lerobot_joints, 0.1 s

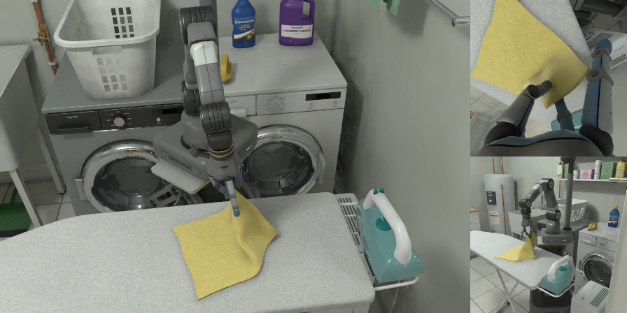R joints 40 14 110 6 56 -97, 297 -205 1009, 6 7 -100, 59 80 9, 1, tips 0 -2 124, 85 0 118, 0 12 129, -77 0 122. Torso joints 230. Camera 891 -880 1816, -51 61 -61, 78 63 -3
{"j1.pos": 40.0, "j2.pos": 13.9, "j3.pos": 109.7, "j4.pos": 6.4, "j5.pos": 56.2, "j6.pos": -96.9, "grip.pos": 1, "thumb_x.pos": 0.0, "thumb_y.pos": -1.7, "thumb_z.pos": 124.3, "index_x.pos": 84.6, "index_y.pos": 0.0, "index_z.pos": 117.8, "middle_x.pos": 0.0, "middle_y.pos": 12.3, "middle_z.pos": 129.0, "ring_x.pos": -76.8, "ring_y.pos": 0.0, "ring_z.pos": 121.7, "t1.pos": 230.0}

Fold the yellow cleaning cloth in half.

{"j1.pos": 49.9, "j2.pos": 17.4, "j3.pos": 106.8, "j4.pos": 14.1, "j5.pos": 58.9, "j6.pos": -110.4, "grip.pos": 0, "thumb_x.pos": 0.0, "thumb_y.pos": 15.9, "thumb_z.pos": 112.8, "index_x.pos": 84.8, "index_y.pos": 0.0, "index_z.pos": 117.9, "middle_x.pos": 0.0, "middle_y.pos": -21.1, "middle_z.pos": 108.7, "ring_x.pos": -76.5, "ring_y.pos": 0.0, "ring_z.pos": 121.8, "t1.pos": 230.0}
